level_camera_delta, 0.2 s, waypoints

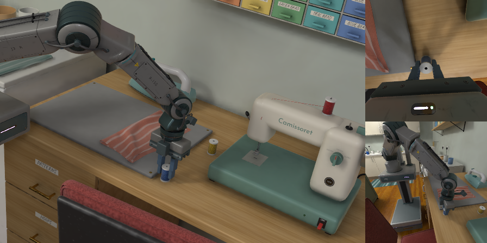R 68 855 1268, 0 100 0, 83 0 -56, 29. Camera 885, 6 47 88, 99 -13 0

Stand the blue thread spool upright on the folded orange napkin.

R499494501500500500495
